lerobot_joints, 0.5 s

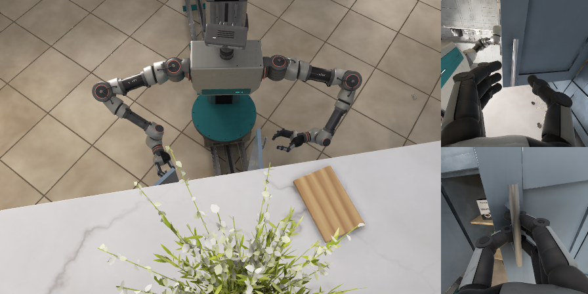R joints 71 78 -101 134 134 42 28, 573 -303 177, 92 38 0, 38 -92 0, 0, tips 0 3 139, 23 -8 141, 0 11 148, -23 -8 141. L joints 89 83 -128 110 -160 -61 131, 378 271 158, 20 -97 13, 98 21 0, 46, tips 0 33 145, 23 -30 147, 0 -31 147, -23 -31 147. Torso joints 285. Base. Camera 1136 -69 1790, -41 2 -91, 3 100 1
{"right_j1.pos": 71.0, "right_j2.pos": 78.1, "right_j3.pos": -101.5, "right_j4.pos": 134.3, "right_j5.pos": 134.1, "right_j6.pos": 41.7, "right_j7.pos": 27.8, "right_grip.pos": 0, "right_thumb_x.pos": 0.0, "right_thumb_y.pos": 2.7, "right_thumb_z.pos": 139.4, "right_index_x.pos": 23.0, "right_index_y.pos": -8.0, "right_index_z.pos": 140.7, "right_middle_x.pos": 0.0, "right_middle_y.pos": 10.5, "right_middle_z.pos": 148.4, "right_ring_x.pos": -23.0, "right_ring_y.pos": -7.9, "right_ring_z.pos": 140.6, "left_j1.pos": 89.0, "left_j2.pos": 82.9, "left_j3.pos": -128.2, "left_j4.pos": 110.1, "left_j5.pos": -159.6, "left_j6.pos": -61.5, "left_j7.pos": 130.9, "left_grip.pos": 36, "left_thumb_x.pos": 0.0, "left_thumb_y.pos": 32.7, "left_thumb_z.pos": 145.1, "left_index_x.pos": 23.0, "left_index_y.pos": -30.5, "left_index_z.pos": 146.5, "left_middle_x.pos": 0.0, "left_middle_y.pos": -31.0, "left_middle_z.pos": 146.8, "left_ring_x.pos": -23.0, "left_ring_y.pos": -30.5, "left_ring_z.pos": 146.6, "t1.pos": 285.1, "forward.pos": 0.0, "left.pos": 0.0, "turn_left.pos": 0.0}

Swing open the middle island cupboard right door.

{"right_j1.pos": 66.7, "right_j2.pos": 88.7, "right_j3.pos": -102.0, "right_j4.pos": 135.0, "right_j5.pos": 112.0, "right_j6.pos": 33.4, "right_j7.pos": 46.4, "right_grip.pos": 0, "right_thumb_x.pos": 0.0, "right_thumb_y.pos": 17.8, "right_thumb_z.pos": 128.8, "right_index_x.pos": 23.0, "right_index_y.pos": -12.8, "right_index_z.pos": 137.9, "right_middle_x.pos": 0.0, "right_middle_y.pos": -12.8, "right_middle_z.pos": 138.0, "right_ring_x.pos": -23.0, "right_ring_y.pos": -13.9, "right_ring_z.pos": 137.6, "left_j1.pos": 89.0, "left_j2.pos": 82.9, "left_j3.pos": -128.2, "left_j4.pos": 110.1, "left_j5.pos": -159.6, "left_j6.pos": -61.5, "left_j7.pos": 130.9, "left_grip.pos": 37, "left_thumb_x.pos": 0.0, "left_thumb_y.pos": 33.3, "left_thumb_z.pos": 144.4, "left_index_x.pos": 23.0, "left_index_y.pos": -30.5, "left_index_z.pos": 146.6, "left_middle_x.pos": 0.0, "left_middle_y.pos": -30.5, "left_middle_z.pos": 146.8, "left_ring_x.pos": -23.0, "left_ring_y.pos": -30.5, "left_ring_z.pos": 146.7, "t1.pos": 285.2, "forward.pos": -0.1, "left.pos": 0.0, "turn_left.pos": 0.0}
